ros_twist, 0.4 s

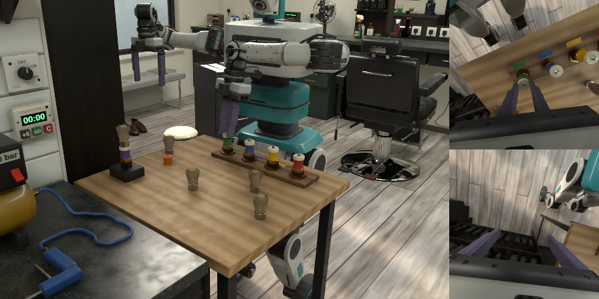R 256 -422 180, 0 0 -100, 0 100 0, 128. L 351 31 89, 15 -5 -99, 31 95 0, 32. Base. Camera 1379 803 542, -74 -56 -37, -61 80 0

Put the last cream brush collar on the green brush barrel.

right_twist: {linear: {x: 0.000, y: 0.000, z: 0.000}, angular: {x: 0.00, y: 0.00, z: 0.00}}
right_gripper: {position: 0.128}
left_twist: {linear: {x: 0.000, y: 0.000, z: -0.005}, angular: {x: 0.00, y: 0.00, z: 0.00}}
left_gripper: {position: 0.054}
cmd_vel: {linear: {x: 0.000, y: 0.000}, angular: {z: 0.000}}
